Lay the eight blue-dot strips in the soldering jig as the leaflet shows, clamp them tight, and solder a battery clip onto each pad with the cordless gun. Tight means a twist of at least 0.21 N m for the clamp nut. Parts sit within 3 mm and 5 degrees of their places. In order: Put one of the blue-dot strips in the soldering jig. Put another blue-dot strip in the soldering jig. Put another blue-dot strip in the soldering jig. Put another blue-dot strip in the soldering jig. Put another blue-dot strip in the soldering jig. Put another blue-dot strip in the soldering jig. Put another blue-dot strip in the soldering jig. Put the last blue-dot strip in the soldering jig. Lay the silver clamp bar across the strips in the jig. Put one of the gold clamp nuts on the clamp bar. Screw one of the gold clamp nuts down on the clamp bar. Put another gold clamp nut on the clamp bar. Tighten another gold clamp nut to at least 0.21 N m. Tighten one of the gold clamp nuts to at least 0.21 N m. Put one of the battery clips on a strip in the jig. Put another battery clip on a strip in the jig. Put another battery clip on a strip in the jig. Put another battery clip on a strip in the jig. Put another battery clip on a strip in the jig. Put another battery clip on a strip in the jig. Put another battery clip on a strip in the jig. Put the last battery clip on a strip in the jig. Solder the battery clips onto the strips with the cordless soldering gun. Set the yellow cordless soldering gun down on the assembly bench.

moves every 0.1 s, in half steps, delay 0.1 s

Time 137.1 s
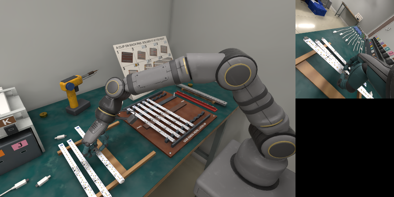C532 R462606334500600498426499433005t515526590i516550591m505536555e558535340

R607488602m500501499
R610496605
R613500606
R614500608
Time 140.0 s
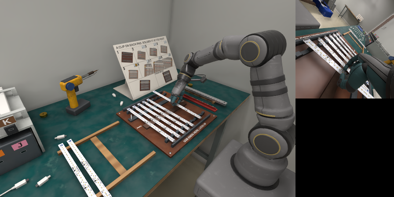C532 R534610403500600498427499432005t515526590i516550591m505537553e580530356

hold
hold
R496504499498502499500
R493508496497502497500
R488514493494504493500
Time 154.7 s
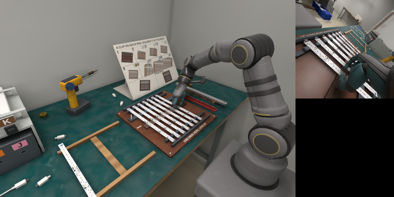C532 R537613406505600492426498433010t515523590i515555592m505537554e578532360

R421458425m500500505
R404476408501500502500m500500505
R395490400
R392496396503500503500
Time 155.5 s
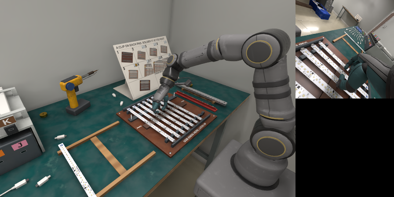C532 R509607380504600493426499433010t515524590i514556592m505537562e576528348

R391498393503500503500
R391498395
R391498395
R391500395501500504500e450518479
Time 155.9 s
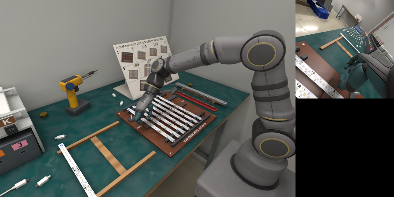C532 R492606363504600495426499433010t515524590i514556592m505537562e572529345

R391500395
R391502395501500504500
R391502395503500503500
R390502395
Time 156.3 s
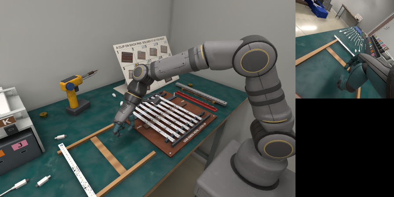C532 R475607347503600496426499433010t515524590i514556592m505537562e563533342

R389500393503500503500
R391500395
R398502401501500504500
R407508411501500504500
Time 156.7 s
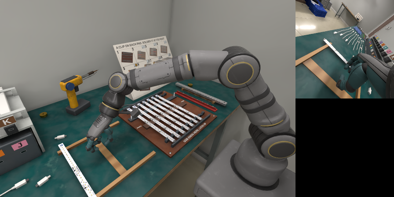C532 R458607331502600497426500432010t515524590i514556592m505537562e552541337

R431520435
R456528459
R480524481
R492514494501500502500
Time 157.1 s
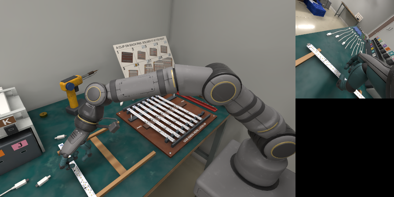C532 R447610320501600498426499432010t515524590i514556592m505537562e544548334

hold
hold
hold
hold
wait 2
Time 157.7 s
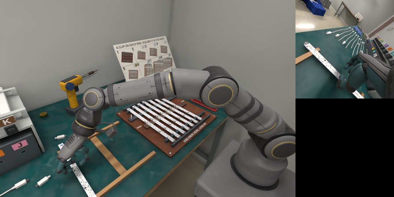C532 R447611320501600498426499432010t515524590i514556592m505537562e544548334

R503498503
hold
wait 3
R501508502
R501516502
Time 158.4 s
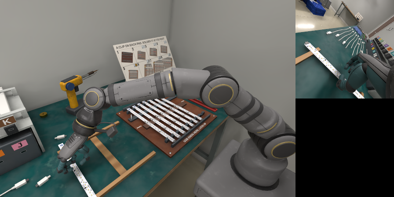C532 R447611320500600498426499432010t515524590i514556592m505537562e544548334

R501528502
R501534502
R501532502
R502526501
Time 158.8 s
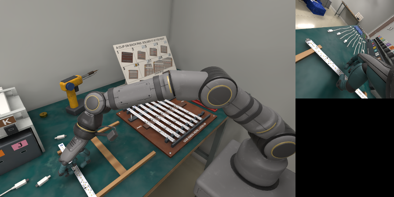C532 R447616320501600498426499432010t515524590i514556592m505537562e544549335

R501516502
hold
hold
hold
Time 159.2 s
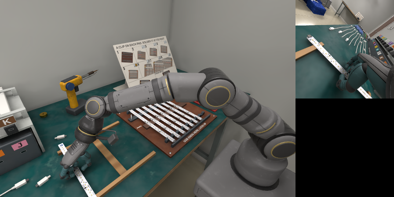C532 R447618320501600498426499432010t515524590i514556592m505537562e543550335

hold
Rt500505500i501495500
hold
Ri501495500
Ri500495500
Rt500499500i500498499
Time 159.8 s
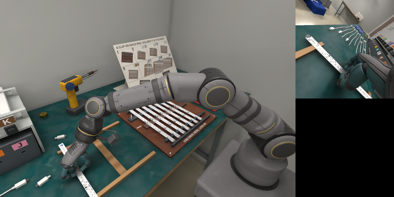C532 R447618320500600498426499432004t515527591i515552592m505537562e543550335

Rt500501498i500496497m500500498
Rm500500497
Rt501504498i501496498
R502490499m500500497
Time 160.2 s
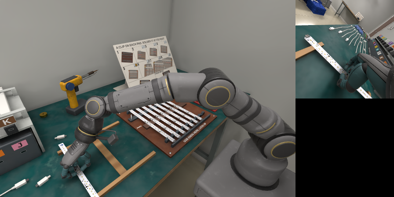C532 R447618320501600498426499432005t515526590i515550591m505537559e543550335

R502474499i500497500
R508448506t500505498i500496499m500500497
R518422520
R540416542e543450506
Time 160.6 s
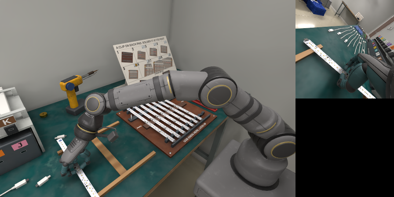C532 R448612321500600498426499432005t514526590i515550592m505537556e545548335

R568434567t501506498m500500498e563434515
R593460589e575428521
R610482603
R616494610m500501498
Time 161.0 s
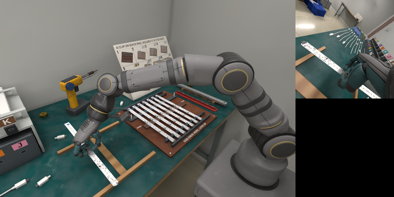C532 R459604332500600498426499432004t514526590i515550592m505537555e555537338

R617498611
R617500611
R617500613
R617500613
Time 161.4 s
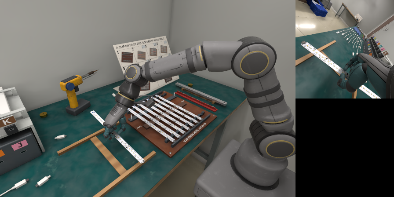C532 R477604349500600498426498432005t514527590i515550592m505538553e567530342

R617500613
R618500611
R618500611
R618500611
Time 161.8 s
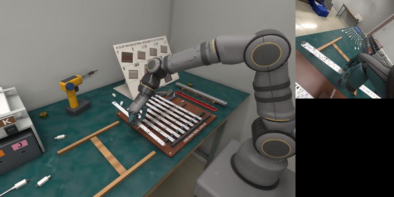C532 R495604366500600498426498432005t514527590i515550592m505538553e576527344

R617500611
R617500611
R616502610
R617502611
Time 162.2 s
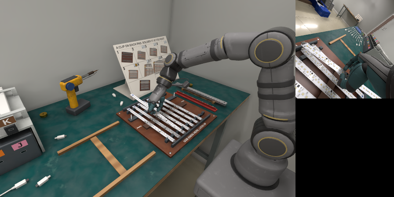C532 R512604382500600498426498432005t514527590i515550592m505538553e580526346

R617500611
R617500611
R616500610e495518545
R611504607
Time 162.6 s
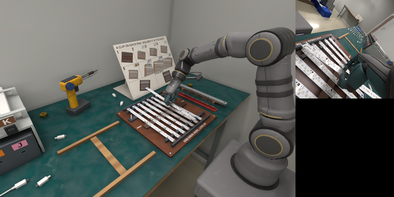C532 R530604399500600498426498432005t514527590i515550592m505538553e581528352

R604512598
R585524581
R560536553
R531536528
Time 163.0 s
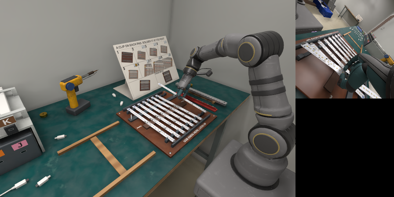C532 R544607413500600498426498432005t514527590i515550592m505538553e580531360

R514526512
hold
hold
hold
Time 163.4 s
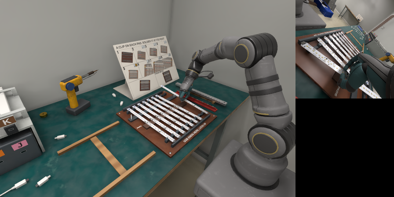C532 R546610414500600498426499432005t514527590i515550592m505538553e580533362

R500500500
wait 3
R499500498
hold
hold
R498500501
hold
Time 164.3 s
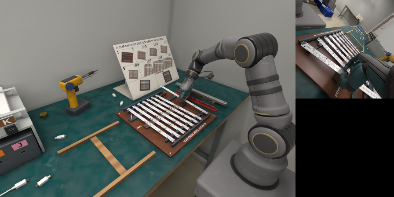C532 R546610414501600498426499432005t514527590i515550592m505538553e580532362

hold
R498504499497502497500
R493508496493506492500
R488514493489510483500
R485518492485512477500
R486524494486510481500
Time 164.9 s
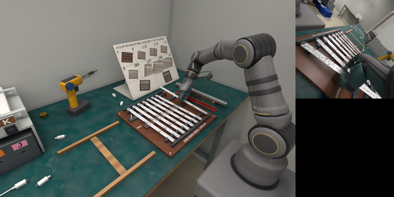C532 R545612413505600494424500435005t514527590i515550592m505538553e578534363

R491524497
R495524497496504495500
R498518499
hold
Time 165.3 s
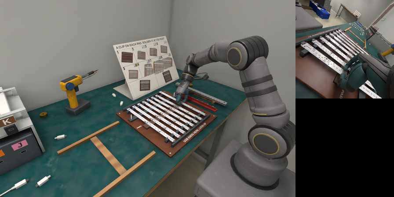C532 R544616412512599489422502438005t514527590i515550592m505538553e576535365

hold
hold
Rt501504498i500497499
Rt500501500i500499500
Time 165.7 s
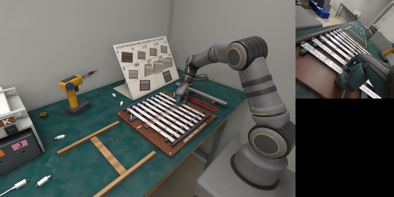C532 R544616412512599489422503438005t514527590i515550592m505538553e576535365

Rt500499500i500501500
Rt500498500
Rt500498500i500503500
Rt500497500i500503500
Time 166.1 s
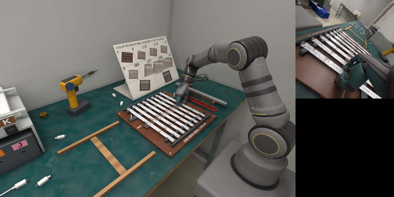C532 R544617412512599489422503438006t514525590i515551592m505538553e576536365

Ri500504500
Ri499503500
R500496500
R500478500i499502500
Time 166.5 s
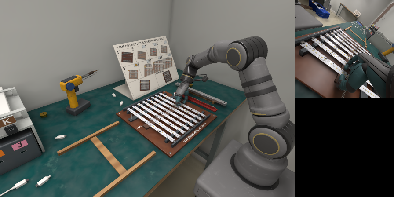C532 R544617412512599489422503438010t514523590i515554591m505538553e576536365

R505458503
R523440520501498502500m500499504
R544436543503496503500m500500505
R569450571504496507500m500500505
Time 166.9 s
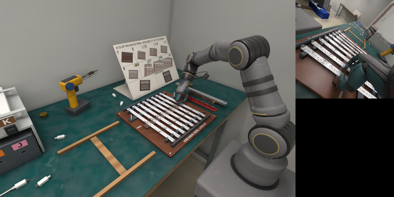C532 R545611413512599489422503437011t514523590i514556591m505537555e577534364

R589472590507494510500i500499500m500500505
R601490601508494512500m500499504
R606498604508492512500m500499504
R600500599507494510500
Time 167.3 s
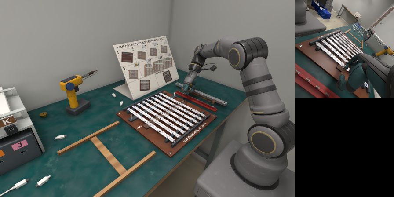C532 R558606427507600493424501435010t514523590i514555591m505537561e581540373

R592500592507494510500
R574502572507496508500
R553502553506496507500
R532502532
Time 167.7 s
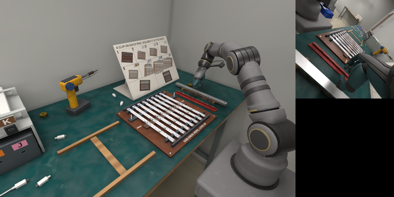C532 R571605440501600496426499433010t514523590i514555591m505536562e588549383

hold
hold
hold
hold
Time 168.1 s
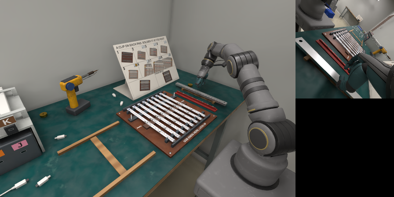C532 R574606443500600498426499432010t514523590i514555591m505536562e589551385

hold
Rt500498504i499504505m500500504
Rt500489511i498514512m499504519
Rt501478514i500525513m498524537
Rt501473510i502529507m498544537
Rt500477503i504518502m499545524
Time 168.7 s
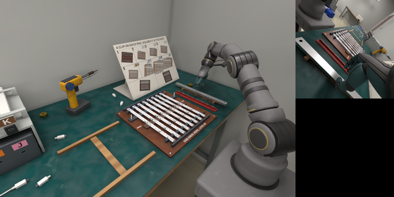C532 R574606443500600498426499432039t515509603i513574605m504545590e589551385

Rt498487499i504509499m500534508
Rt498493499m500518501
hold
Ri501501500
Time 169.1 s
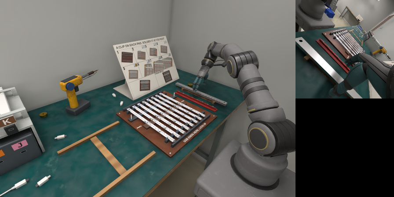C532 R574606443500600498426499432081t513490603i517588604m503588606e589551385

hold
R500502500t500504501i500496501m500496500e492502500
R500508500t500509501i500490501m500490500
R498518501t500514501i500488501m500488500
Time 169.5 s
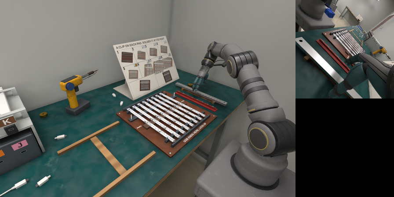C532 R574606443501600498427499432079t513493604i518584606m503586606e588551385

R500528500t499513500m500489499
R500534500t499512500i500492499m500489500
R499538498t500511500i500491499m500488500
R498536501t500507500i500491499m500495500
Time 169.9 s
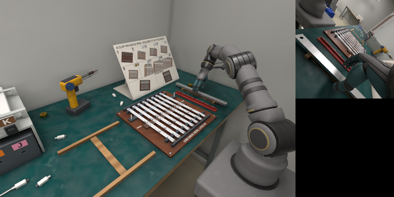C532 R574611443500600498426499432050t513508605i518571605m503572605e588552385

R500530500i500495500m500495500
R500520500t500506499i500497500
Rt500499500i500499500m500499500
R500504500t500505500i500495500m500498500
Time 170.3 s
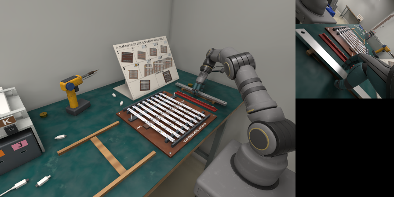C532 R574615443500600498426499432040t513514604i518566605m503567605e587553386

Rt500499500i500500501
Ri500501500
Rt500498500i500502500
hold
Rt500504500i500495500m500495500
Rt500505500
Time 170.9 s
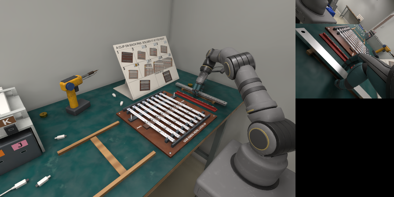C532 R574615443500600498426499432040t513513604i518566605m503566605e587553386

Ri500495500m500495500
Rt500504500i500495500m500495500
Rt500504500i500495500m500495500
Ri500495500m500495500
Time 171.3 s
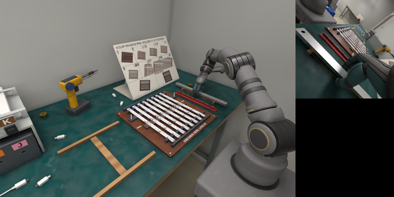C532 R574615443501600498426499432028t513519604i518559605m503559605e587553386

Rt500504500i500495500m500495500
Rt500504500i500495500m500495500
Rt500504500i500499500m500499500
R500500500t500501500i500498500m500499500
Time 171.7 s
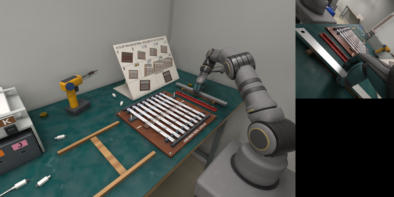C532 R574615443500600498426499432018t513523604i518554605m503554605e587553386

Rt500507498i500495498m500497498
Rt501513496i500490497m500495498
Rt501516495i500489496m500494497
hold
R500496500i499489496m501494498
R500488500i499489497
R500476500
R500460500
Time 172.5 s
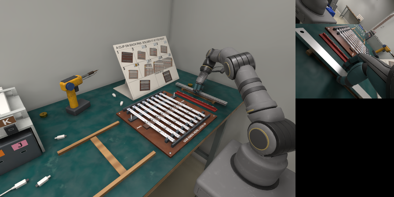C532 R574614443501600498426499432017t513523604i518553605m504553605e587553386

R498448499500502500500
R490438495500504500500
R480440487500512500500
R465452481500522500500
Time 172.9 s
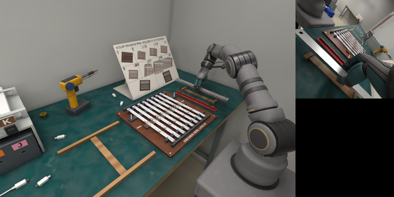C532 R573606443501600498425499434017t513523604i518553606m504553605e588550384

R453468474500534500500
R440484468500544500500
R430492462501550502500
R427498459500552500500t502516495
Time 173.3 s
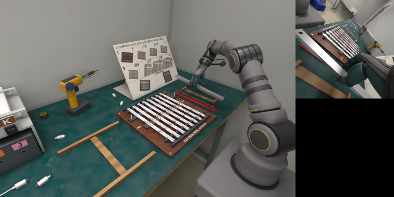C532 R565602439500600498413499450017t513523604i518553606m504553605e585542376

R427498457500552500500
R427498457498552501500
R425498458499552502500
R425496458501552502500
